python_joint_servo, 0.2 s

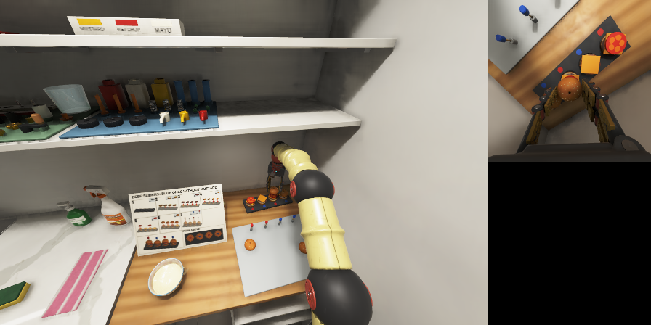R joints 2 39 17 54 0 70 24, 789 -24 105, -1 0 -100, 44 90 -1, 56. Torso joints 198. Base. Camera 71 189 807, 82 -3 -57, -4 -100 0
arm.servo_j([0.032, 0.686, 0.294, 0.945, -0.003, 1.217, 0.426])
arm.gripper.move(0.056)
torso.move(0.198)
base.move(0.000, 0.000, 0.000)

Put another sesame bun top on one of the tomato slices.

arm.servo_j([0.031, 0.691, 0.301, 0.947, -0.001, 1.196, 0.426])
arm.gripper.move(0.052)
